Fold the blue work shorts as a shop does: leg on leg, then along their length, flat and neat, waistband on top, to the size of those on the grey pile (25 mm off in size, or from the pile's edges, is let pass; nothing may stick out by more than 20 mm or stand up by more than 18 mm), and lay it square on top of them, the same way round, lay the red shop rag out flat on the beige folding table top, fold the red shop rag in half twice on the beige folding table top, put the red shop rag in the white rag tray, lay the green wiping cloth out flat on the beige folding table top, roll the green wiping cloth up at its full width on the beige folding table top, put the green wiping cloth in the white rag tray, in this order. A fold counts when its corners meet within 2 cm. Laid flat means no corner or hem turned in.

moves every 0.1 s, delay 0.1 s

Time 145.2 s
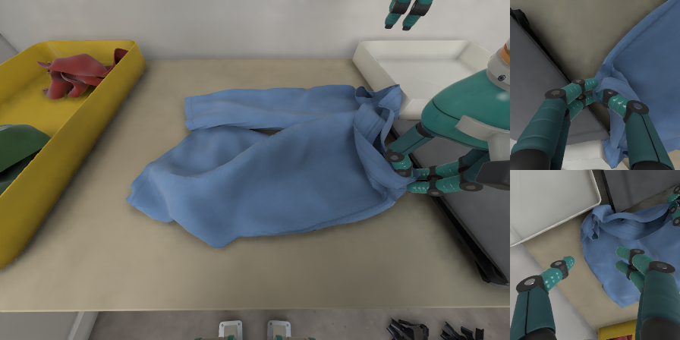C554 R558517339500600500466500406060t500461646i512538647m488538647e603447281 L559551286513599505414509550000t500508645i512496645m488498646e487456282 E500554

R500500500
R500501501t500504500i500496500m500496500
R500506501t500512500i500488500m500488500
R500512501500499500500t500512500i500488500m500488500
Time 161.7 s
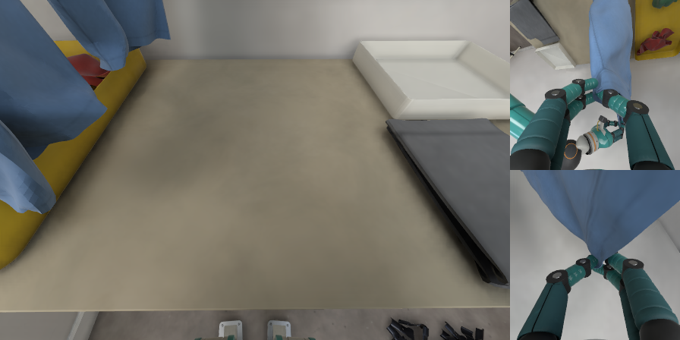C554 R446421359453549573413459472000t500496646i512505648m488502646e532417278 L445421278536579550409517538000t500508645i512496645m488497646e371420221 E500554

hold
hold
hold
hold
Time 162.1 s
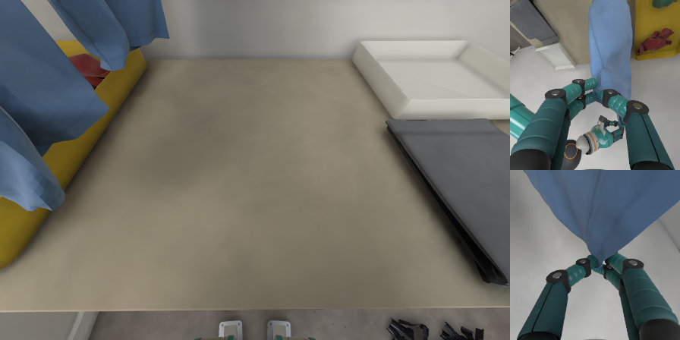C554 R446421359453549573413459472000t500496646i512505648m488502646e532417278 L445421278536579550409517538000t500508645i512496645m488497646e371420221 E500554

hold
hold
hold
R496506496499499500500 L496506495
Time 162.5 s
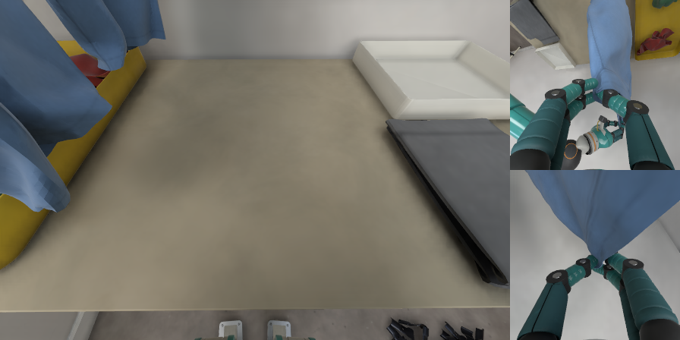C554 R446421359453549573413459472000t500496646i512505648m488502646e532417278 L445421278536579550409517538000t500508645i512496645m488497646e371420221 E500554

R492515492498499499500 L493513490499500501500
R490523490497499499500 L491520487497500502500
R492527490496499499500e502505504 L493524487497500503500
R498529494496500498500 L498526492496500503500
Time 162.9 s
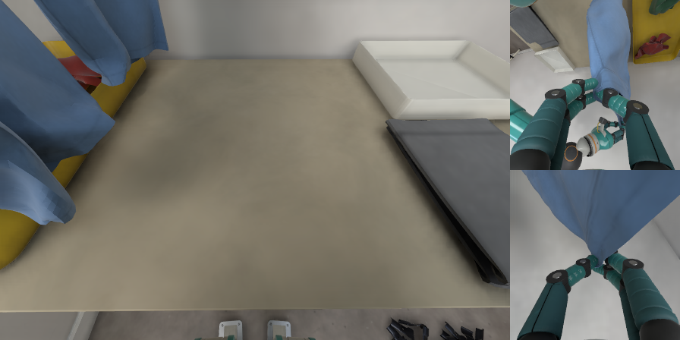C554 R443427356452552571413459472000t500496646i512505648m488502646e532418279 L442427274534580549409516538000t500508645i512496645m488497646e369424217 E500554

R505528499497500498500 L505527498496500503500
R516528507498500498500 L515527506495500503500
R525526512499501497500 L524525511495500502500
R530525513498501497500 L529524513496501502500i500520489
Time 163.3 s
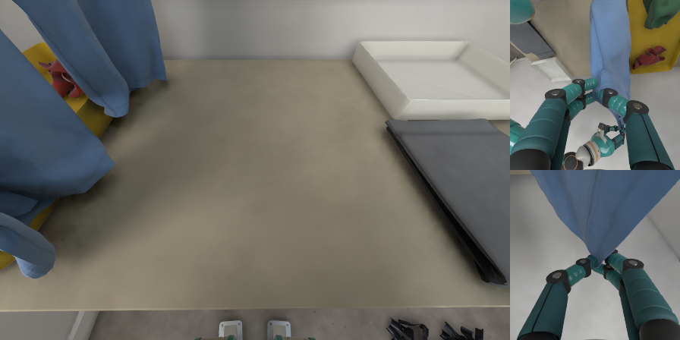C554 R445440356454556568412460474000t500496646i512505648m488502646e537422282 L444439273531585544408514537000t500508645i512496645m488497646e369425216 E500554

R529523511498501497500e523505509 L530524512496502502500
R528522510499501496500 L530523511496502502500e514482529
R528521509499501496500 L529523511496502502500
R530522509498501496500 L529522510496502501500
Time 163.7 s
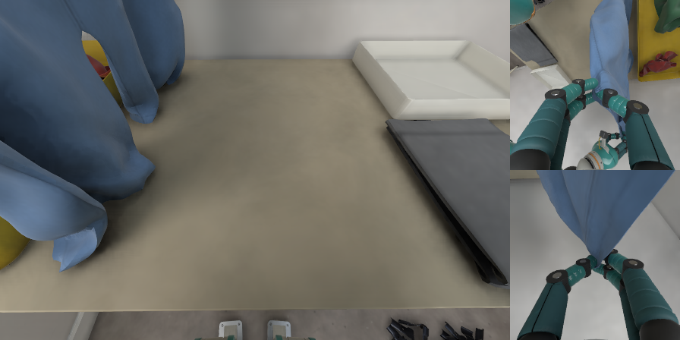C554 R458450361458560568410464476000t500496646i512505648m488502646e547425286 L457450278528589537408514538000t500508645i512496645m488498646e374417229 E500554

R530520509498501496500 L529522507496501501500
R529523507497501496500 L529523504496501502500
R527524505496502496500 L529524503496502502500
R528525504496502495500e514504501 L528524503496502501500
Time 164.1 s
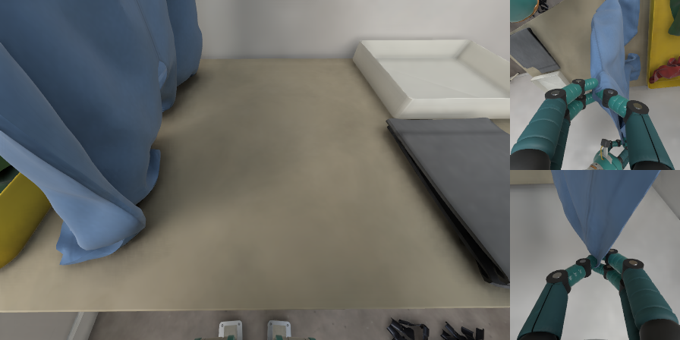C554 R471460364463565567407469478000t500496646i512505648m488502646e557428289 L470460281526592530409513539000t500508645i512496645m488498646e383411244 E500554

R528526503496502494500 L527524504497501501500
R528525502495502495500 L527524503497501502500
R529527502494502495500 L528526502497502502500
R528524502495501495500 L529524502497502501500
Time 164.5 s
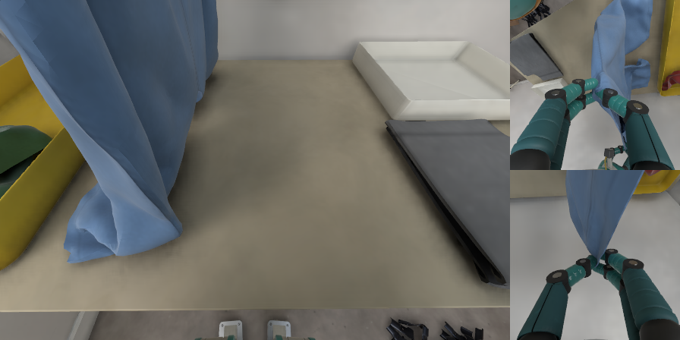C554 R484472366470571563405475483000t500496646i512505648m488502646e565432290 L483472283524594524409513540000t500508645i512496645m488498646e395408258 E500554

R527523501495501495500 L528523501497501501500
R526525500495502495500 L527525501497501502500e534500525
R526525501495502495500e510506501 L527525502497501502500
R528527501495502494500 L527525502497501502500
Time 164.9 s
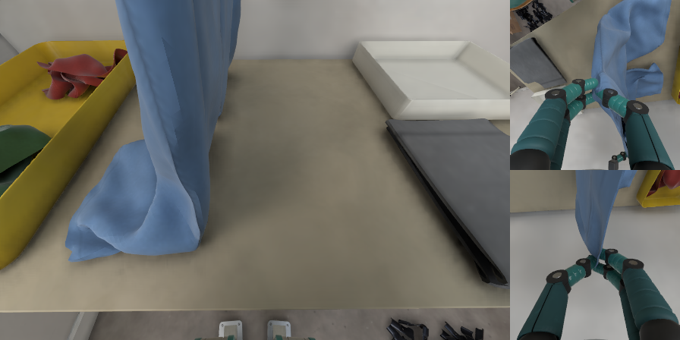C554 R496483366477578558403481487000t500497646i512505648m488502646e571435290 L495483283522596519410513542000t500508645i512496645m488498646e410408270 E500554

R528522501496502495500 L528524501497502501500
R528530500495502496500 L527527500497501501500
R527527501495502496500 L526526501498501501500
R526524500496501497500 L527526501499501501500
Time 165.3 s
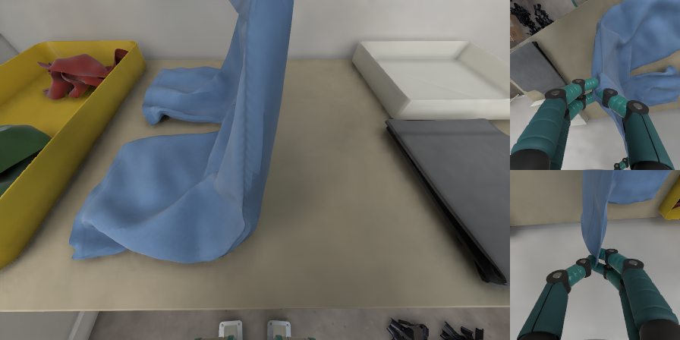C554 R509495366484583553401487491000t500497646i512505648m488502646e577440291 L507495284520597514410512543000t500508645i512496645m488498646e426412279 E500554

R526525500496501497500 L527527500499501501500
R527526501496502497500 L527526499499502500500e536508508
R526525501496502498500e510508499 L526526499499502500500e539500501
R526526500496502498500 L526527500499501500500e538505501
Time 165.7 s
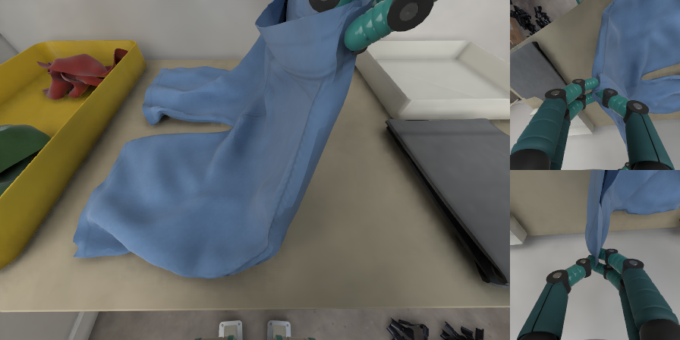C554 R520506366489587548401491494000t500497646i512505648m488502646e582444290 L519506284518598511411512544000t500508645i512496645m488498646e442417285 E500554

R525524500497501497500 L527527501499501500500
R525528499496501497500 L526529500498501501500
R525527501496502497500 L525528500498501501500
R526527501496502497500 L525527500
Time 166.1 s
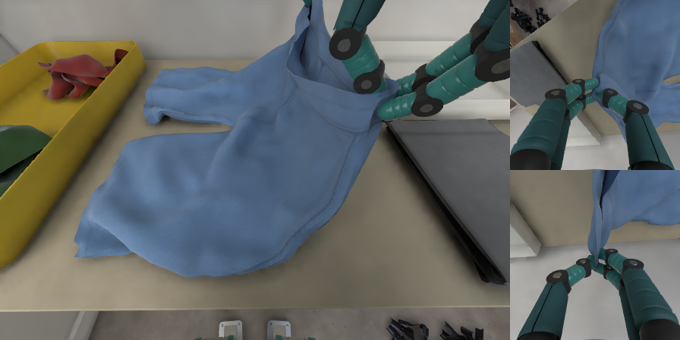C554 R532519366493590543400495496000t500497646i512505648m488502646e586449289 L531519284517598508412512545000t500508645i512496645m488498646e457424286 E500554

R525528501496501498500 L525527499499501500500
R525528501497501498500 L525527499499501501500
R524529500 L525528501499501501500
R524529500499501498500e508512498 L525529501
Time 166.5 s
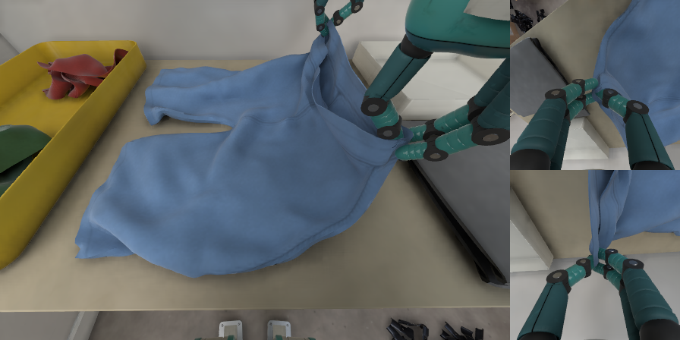C554 R543531367498592538400498499000t500497646i512505648m488502646e589456289 L542531284516599506412511546000t500508645i512496645m488498646e470435287 E500554

R524529501 L524529501500500501500
R522528501 L521528501
R520524501501500499500 L519524501500500501500
R515520500 L515520500
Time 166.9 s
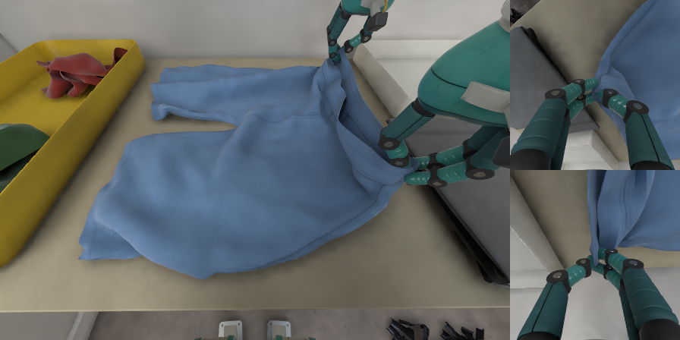C554 R554543367499593537400499500000t500497646i512505648m488502646e593462287 L553544284514599505412510547000t500508645i512496645m488498646e481447285 E500554

R510515499 L510516500
R505508500 L505509500
hold
hold
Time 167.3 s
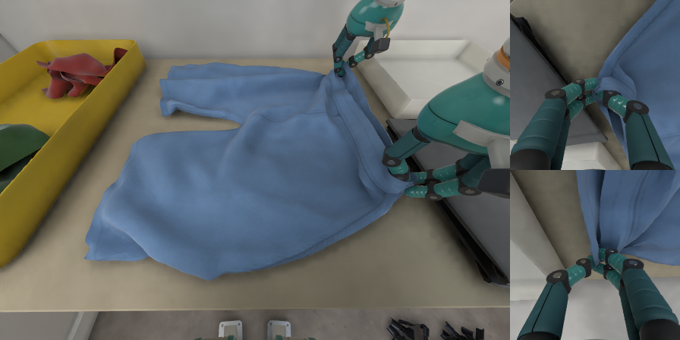C554 R558550367500593538400500500000t500497646i512505648m488502646e594466286 L557551284513599505412510547000t500508645i512496645m488498646e486454282 E500554

hold
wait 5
R502502500 L502501499500499500500
R503504500 L504502498500497500500
R504505500 L505503496499497500500
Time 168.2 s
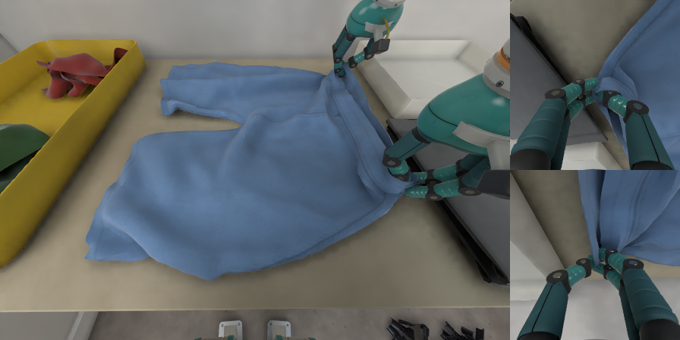C554 R559551367500593538400500499000t500497646i512505648m488502646e594466286 L558551284513599505412510546000t500508645i512496645m488498646e486454282 E500554

R504505500500501501500 L505503496499497500500
L503502497
hold
R500500500
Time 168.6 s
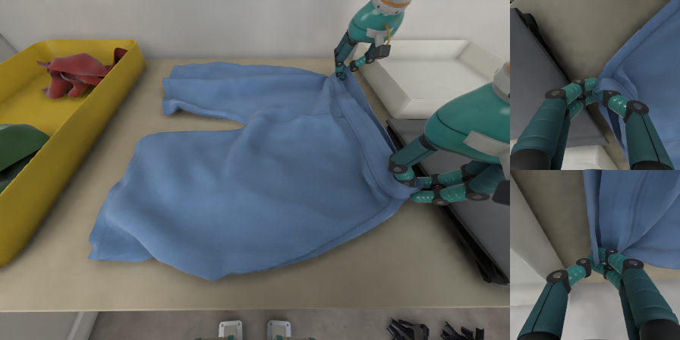C554 R560552367500593538400499500000t500497646i512505648m488502646e595467286 L559552283513599505410510542000t500508645i512496645m488498646e488455281 E500554

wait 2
Lt500472483
Lt500481489i500511494m500511493
R500500500 Lt500499497i500495499m500494499
Lt500513500i500484501m500483501
Lt500516501i500482501m500481501
Lt500517502i500483502m500483501
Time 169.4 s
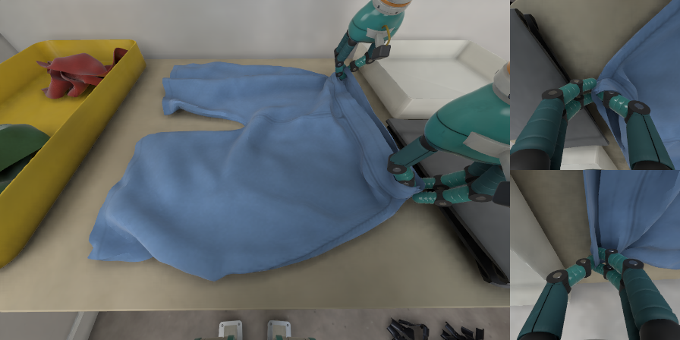C554 R560552366500592538400499500000t500497646i512505648m488502646e595467286 L559552283513599505410510542000t500510644i512492645m488492645e488456281 E500554

Lt500511501i500493501m500489501
Lt500502500m500492501
Lt500498500i500501500m500493501
hold
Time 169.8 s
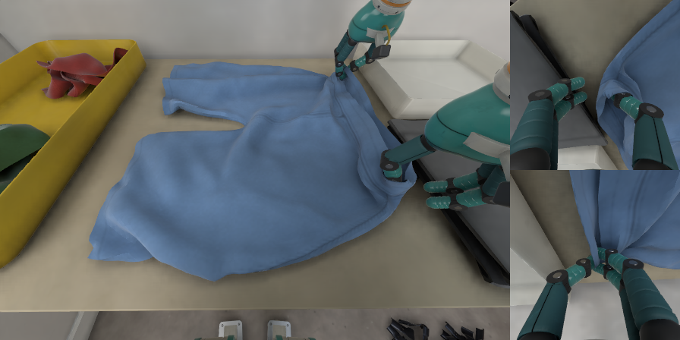C554 R560552367500592538400499500000t500497646i512505648m488502646e595467286 L559552282513599504410510542030t500526646i512478647m488480646e488455281 E500554

Lt500498500m500494502
hold
hold
L501500496
L501499492
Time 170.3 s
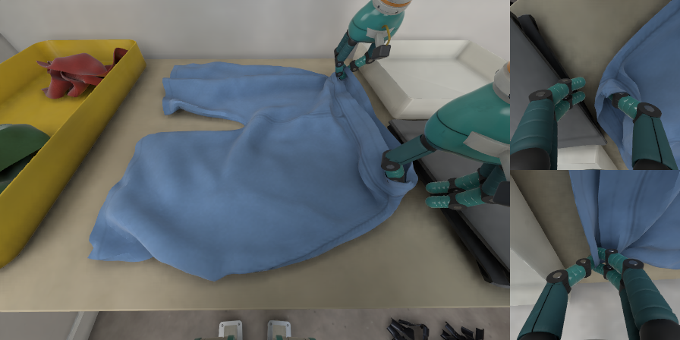C554 R560552366500592538400499500000t500497646i512505648m488502646e595467286 L559552283513599505410510542028t500523646i512478647m488478646e488455281 E500554

L501498489m500497501
L501497489
L503496492500500501500m500499501
L506494497501501501500
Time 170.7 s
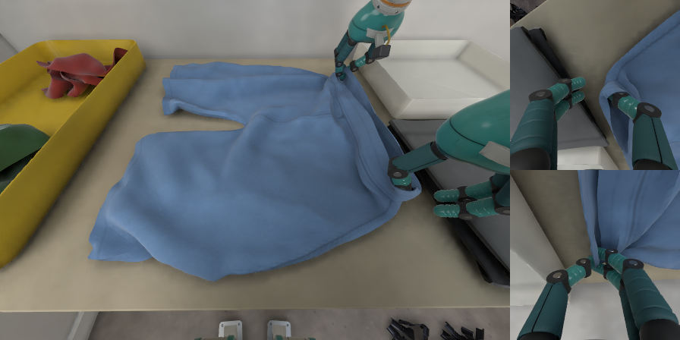C554 R560552366500593538400499500000t500497646i512505648m488502646e595467286 L560551278513599505410510542028t500523646i512478647m488477647e489454281 E500554

L509491500501503500500t500499500
L512489501500503500500m500499500
L510488502500502500500m500500499
L507487502500502500500m500502499
